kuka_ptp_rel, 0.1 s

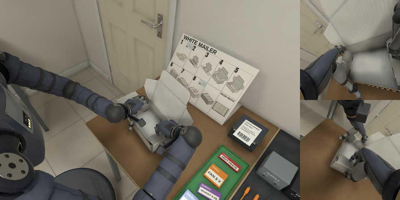R joints 32 29 -22 87 77 -89 -63, 516 -166 862, 0 11 -99, 3 99 11, 22, tips 15 22 124, 15 75 125, 6 44 74, -10 40 65, -21 39 59. L joints 39 4 -68 97 -12 -111 87, 503 -1 851, 17 9 -98, -86 -48 -20, 96, tips 15 33 110, 21 -126 110, 4 -126 112, -13 -126 108, -30 -122 87. Torso joints 703. Base. Camera 244 -478 1569, 37 55 -75, 83 -55 1

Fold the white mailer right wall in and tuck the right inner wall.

R: PTP_REL {A1 -0.47, A2 -0.14, A3 0.78, A4 -1.08, A5 1.30, A6 0.27, A7 -1.41}
R: GRIP(3.4)
R: SET_thumb({thumb_x 0.0, thumb_y 2.0, thumb_z -0.4})
R: SET_index({index_x -0.3, index_y -1.7, index_z -0.4})
R: SET_ring({ring_x 0.0, ring_y 0.1, ring_z -1.0})
R: SET_little({little_x -0.2, little_y 0.5, little_z -1.0})
L: PTP_REL {A1 0.06, A2 -0.38, A3 -0.06, A4 -0.59, A5 -0.29, A6 -0.17, A7 0.30}
